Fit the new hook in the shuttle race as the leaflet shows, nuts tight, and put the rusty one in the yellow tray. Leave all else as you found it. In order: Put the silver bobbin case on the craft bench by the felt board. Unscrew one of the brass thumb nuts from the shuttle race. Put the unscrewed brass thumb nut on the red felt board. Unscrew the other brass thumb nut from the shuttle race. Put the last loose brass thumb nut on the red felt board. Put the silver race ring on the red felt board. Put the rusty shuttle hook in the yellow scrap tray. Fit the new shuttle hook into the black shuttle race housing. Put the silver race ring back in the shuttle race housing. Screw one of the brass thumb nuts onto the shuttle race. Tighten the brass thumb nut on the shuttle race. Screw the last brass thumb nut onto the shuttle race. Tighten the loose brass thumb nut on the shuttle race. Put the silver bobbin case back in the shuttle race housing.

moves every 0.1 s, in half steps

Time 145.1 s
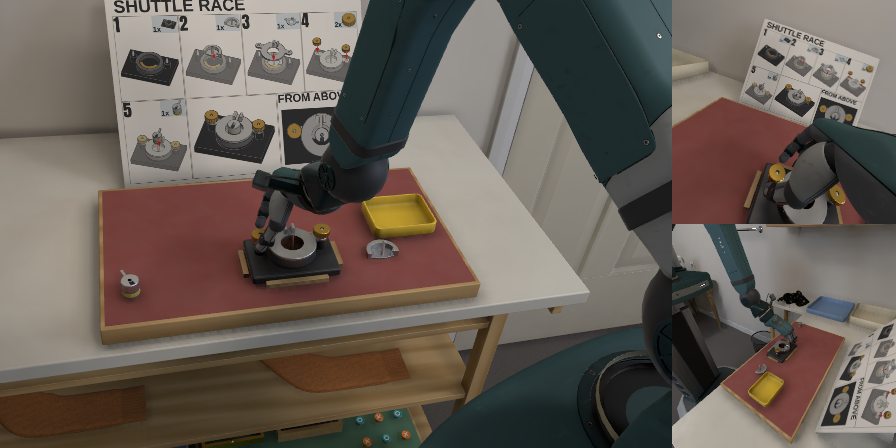C538 R485648437461592497491500600021t515522624i515572626m507543574e529519384

R500500500500500500500
Rt500505500i500494500
hold
Ri500494500
Rt500504500i500494500
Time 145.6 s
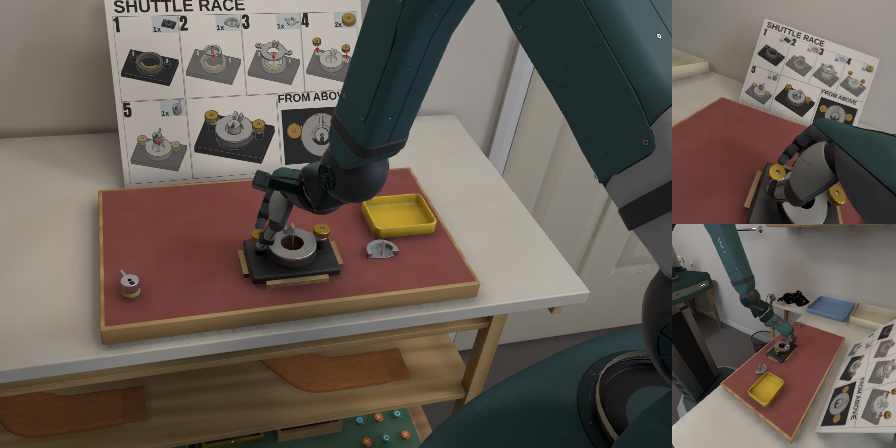C538 R485648437461592497491500600014t515526624i515566626m507543574e529519384

Rt500499500i500494500
Ri501494500
Ri501494500
Rt500508499i501493498
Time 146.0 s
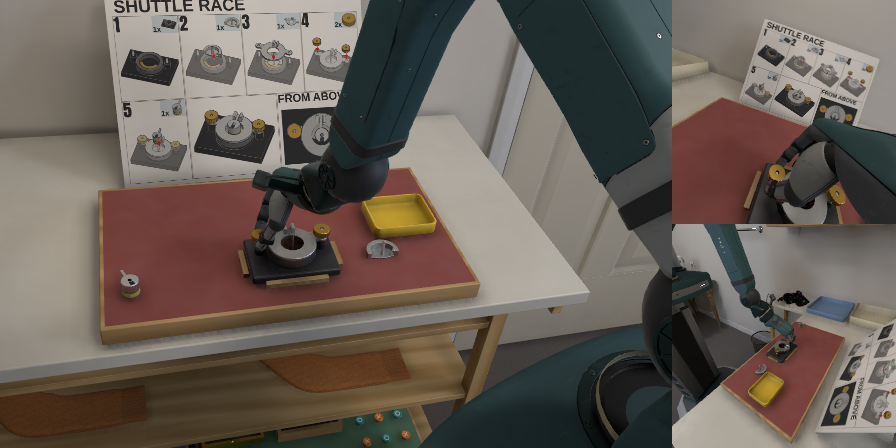C538 R485648438461592497491500600013t515525624i516561626m507543574e529519384

Rt502520495i503482493m500500497
Rt503531489i505472486
Rt503532487i506470484m500500497
R498498499502494494500t503532487i506469484m500500497
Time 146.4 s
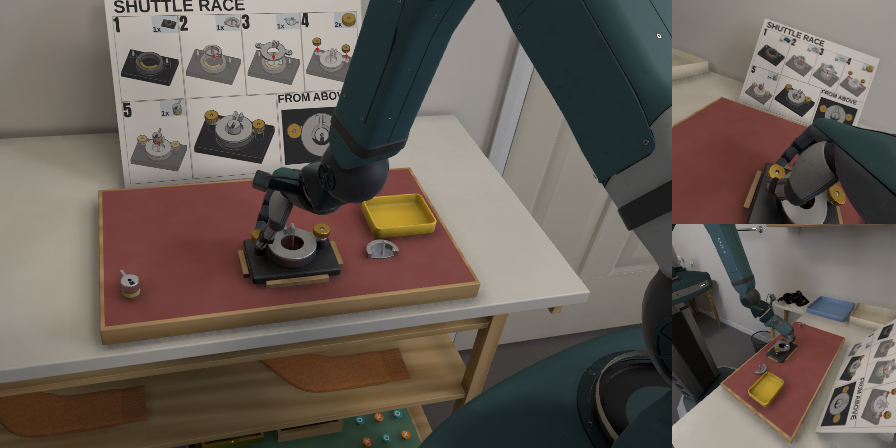C538 R485648437461592497491500600009t516528624i516559625m507543571e529519384

R498498499502486486500m500500497
R496498501504478480500i506470485m500500497
R496498501505474476500m500500497
R496498499505470476500
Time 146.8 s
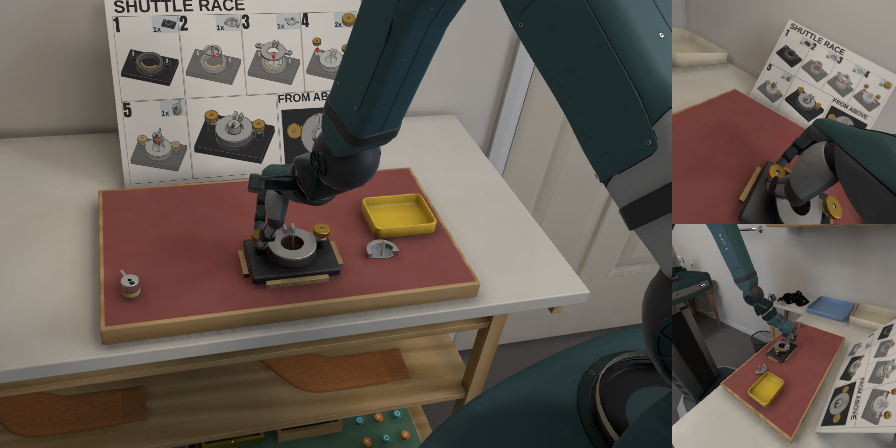C538 R485648438473596494477499597009t516528624i516559625m507544568e529518383

R496498499507470477500m500500497
R496498499508470479500
R496498499508470479500m500500497
R496500499508470481500
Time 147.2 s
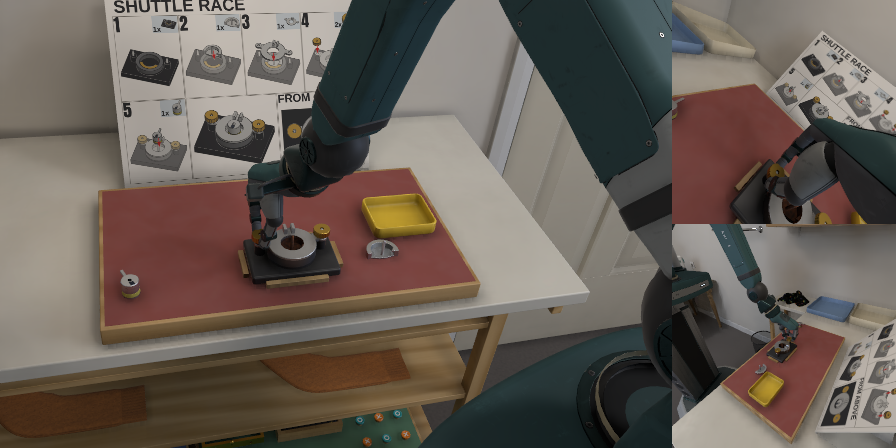C538 R485648438491600496455500589009t517528624i516559625m507544564e528518382

R497500497509470482500
R497500497511470482500t501532487m500501499
R497500497511470482500
R497500497513472485500
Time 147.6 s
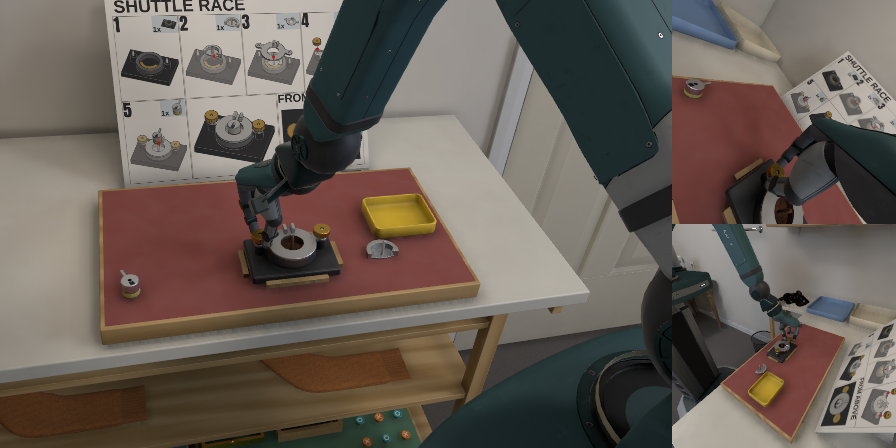C538 R484648437504600503437500578009t517528624i516559625m507545563e527518382

R499500498513472485500
R499500496515470486500
R499500496515470486500
R499500496517470486500
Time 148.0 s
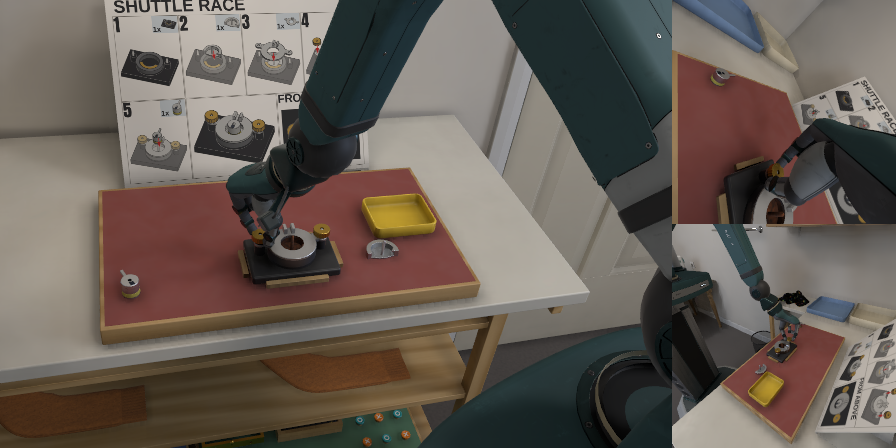C538 R484648437512598515423500564009t517528624i516560625m507545563e527517381

R499502496518470487500
R502502494520470487500
R502502494520472487500
R501502496518476489500
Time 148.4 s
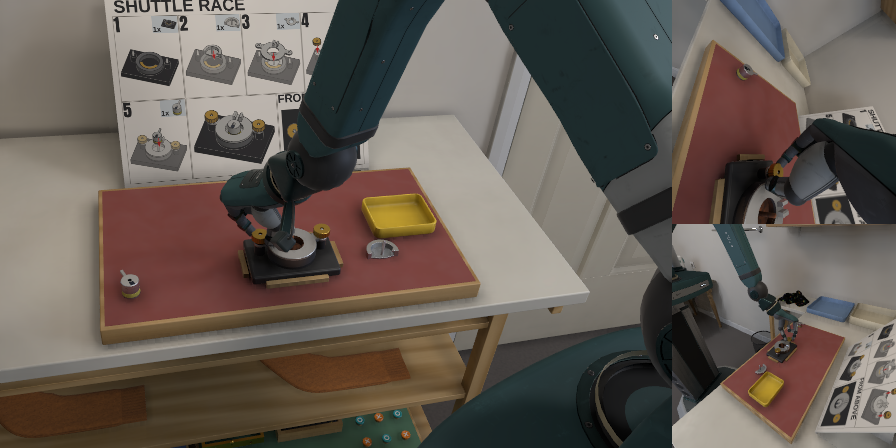C538 R484648437516593532412500547009t517529624i516560625m507545563e525518380

R503500497515480492500
R502500499510488495500
hold
Rt500531488
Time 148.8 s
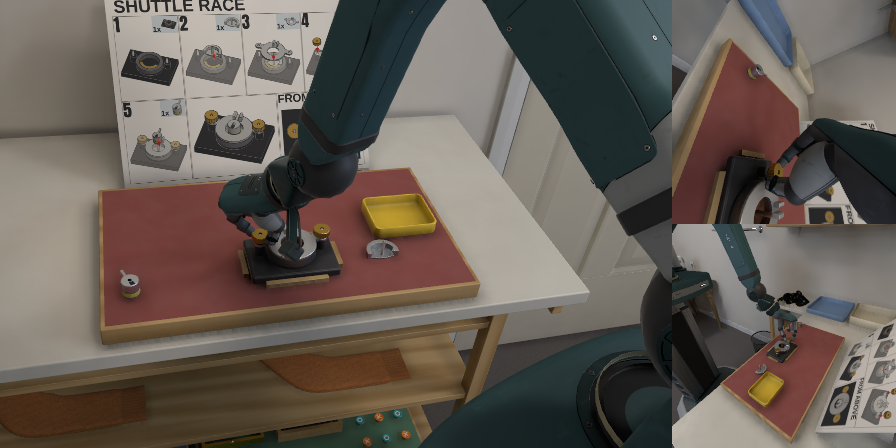C538 R484648437517591538408500540009t517529624i516560625m507545563e525518380

R502500501
Rt499524492i504476490
Rt500508498i502491497
Rt501499500i499501500
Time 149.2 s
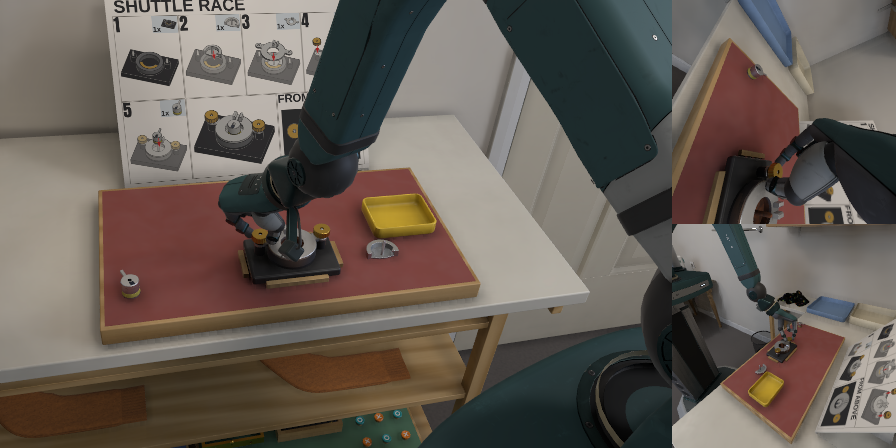C538 R484648437517591538408500540010t516528624i519560626m507545563e525518380

Rt501497500i498503500
Rt501495500i499505500
Rt500491500i499511499m500500502
Rt499495500m500498507
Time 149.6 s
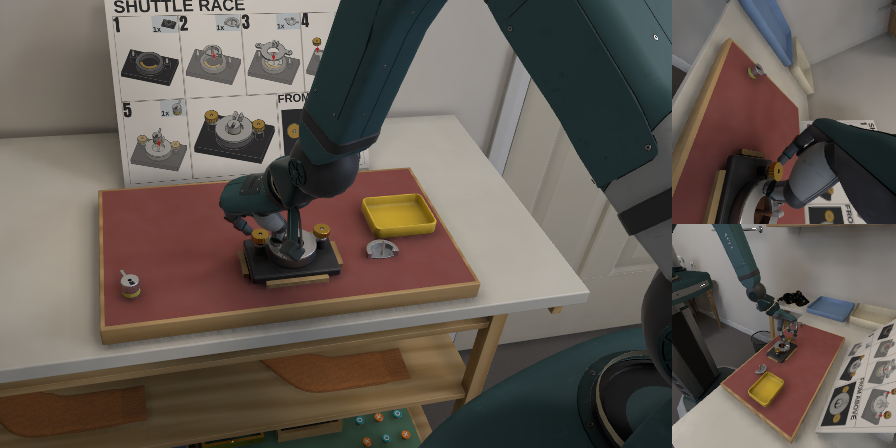C538 R484648437517591538408500540020t517521624i516569625m507545564e525518380

Rt499498500i499506499m499498508
R500500500498502501500t499501500i500501500m499499507
R501500502490512505500m499501505
R501498504482524511500t499501500
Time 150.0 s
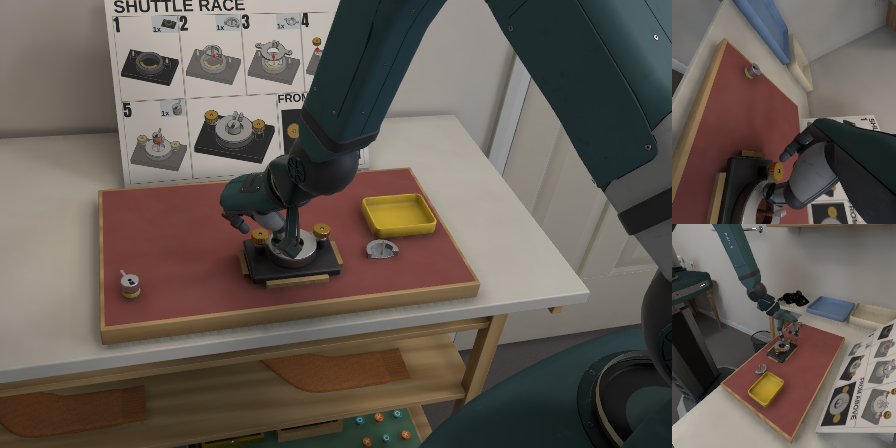C538 R485648437517592535410500543022t516521624i515572625m506543572e525518380

R500498506475536516500
R502498507471542521500m500500501
R502498507471548523500
R505498506474548524500
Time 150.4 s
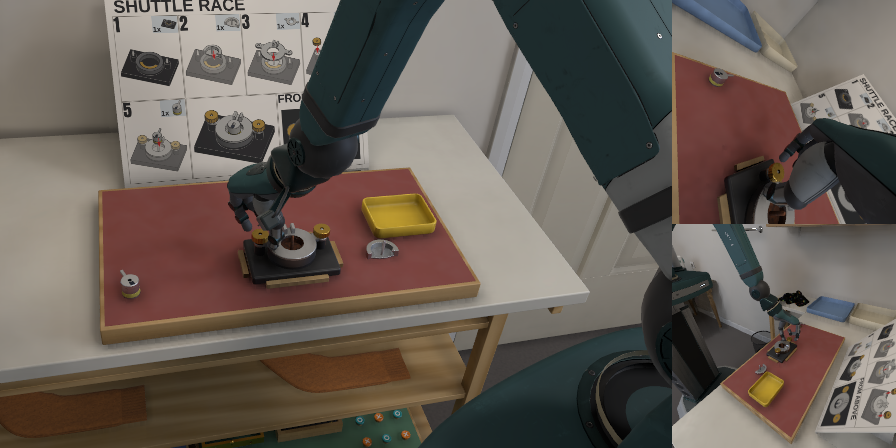C538 R484648437509599510429500570021t515522624i516572625m506543574e527517381

R505498506478548525500
R507498506480548527500
R507500504481548528500
R508502502485548531500
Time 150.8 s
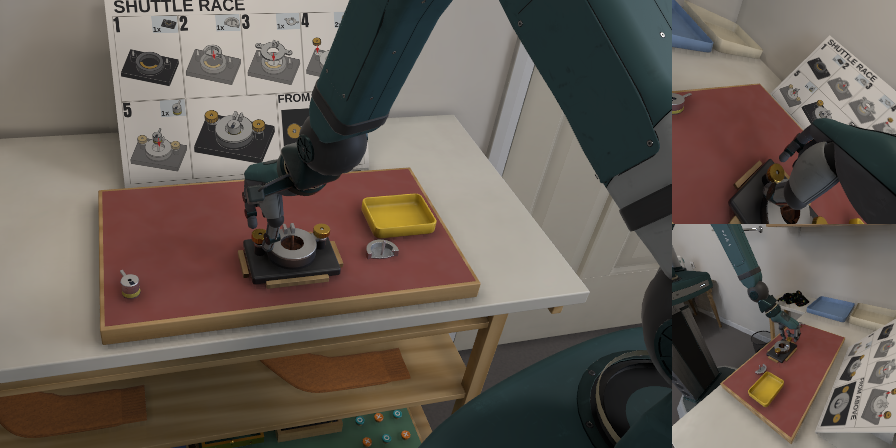C538 R485648437490599496456500590021t515522624i516572625m506543574e528517382

R508502500486548533500
R508502500489546536500
R506502500492540533500
R506502500494532527500
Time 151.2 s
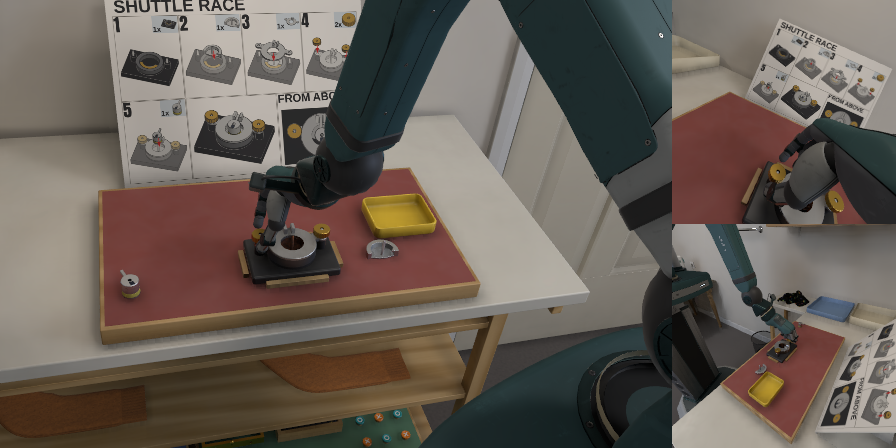C538 R485648437465594495486500599021t515522624i516572625m506543574e529518383

R504500501497518516500
hold
hold
Rt500505500i499496500
hold
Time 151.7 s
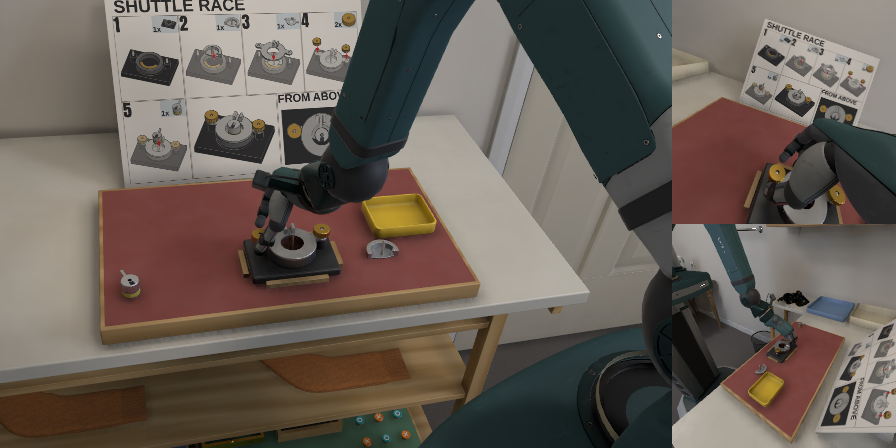C538 R485648437461592497491500600021t515522624i516572625m506543574e529519384

Ri500496500
Rt500504500i500495500
Rt500499500i500495500
Ri500495500
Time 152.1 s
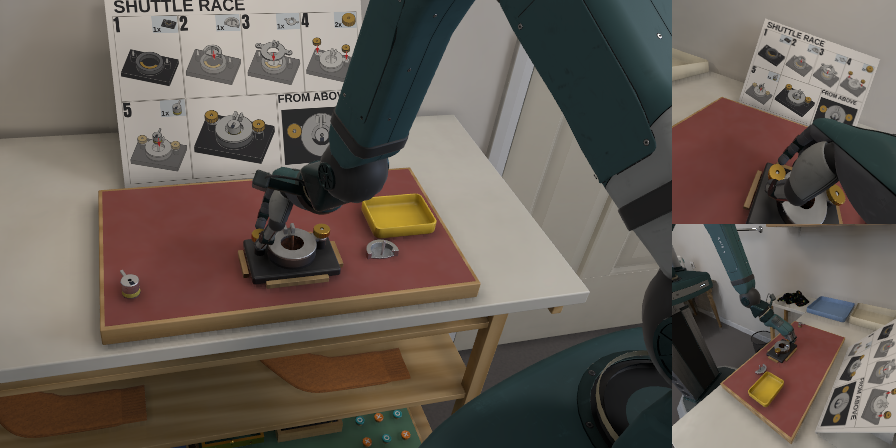C538 R485648437461592497491500600014t515526624i515566625m506543574e529519384

Ri500495500
Ri500495500
Ri500495500
Ri501494500
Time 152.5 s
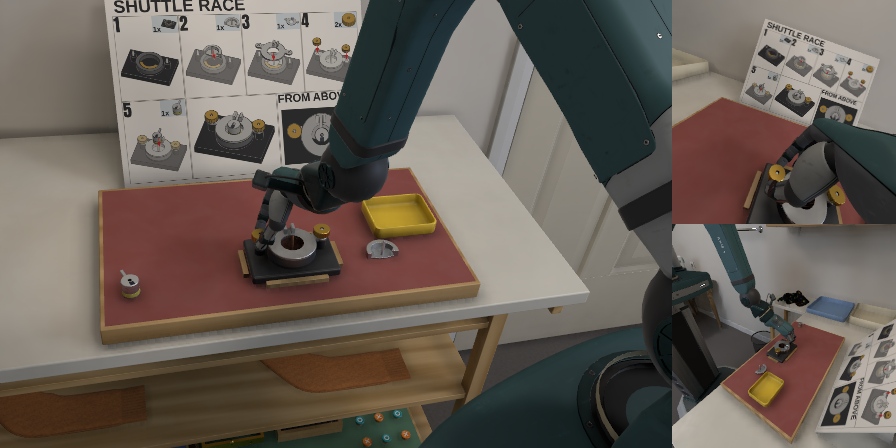C538 R485648438461592497491500600013t515525624i515561626m506543574e529519384

Rt500507499i501494498
Rt502519495i503483493m500500498
Rt503530490i505473486m500500497
R501500498t503531488i506471485
Rt503531488i506470485m500500497
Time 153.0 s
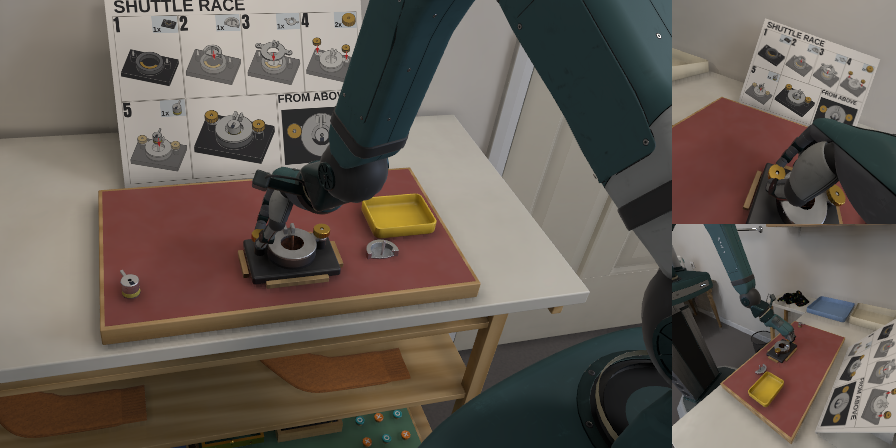C538 R485648438461592497491500600009t515527624i516559625m506544572e529519384

R500498500502494494500m500500497
R498498499502486486500m500500497
R496498499504478480500m500500497
R496498501505474476500
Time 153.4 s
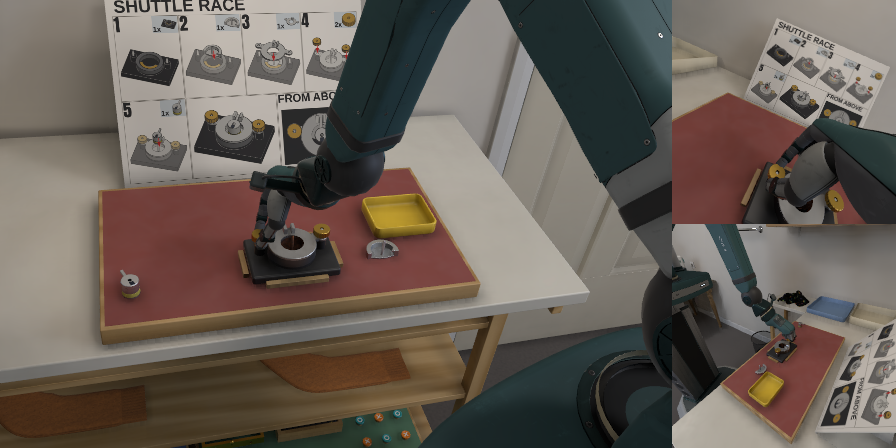C538 R485648438467594495484500599009t515528624i516559625m506544569e529518384

R496498501505472476500m500500497
R496498499507470477500
R494498498508470479500m500500497
R494498498508470479500
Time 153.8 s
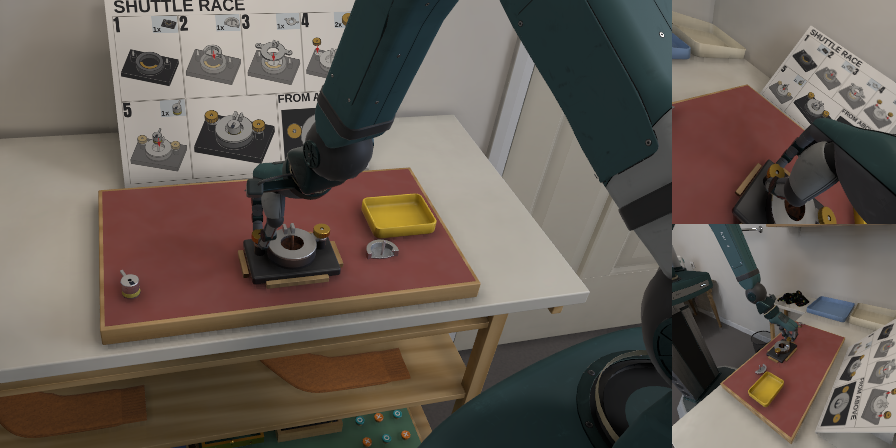C538 R485648438485599495462499593009t516528624i516559625m506544565e529518383

R497500497508470479500m500501498
R497500497509470482500
R497500497511472482500
R497500497511472484500
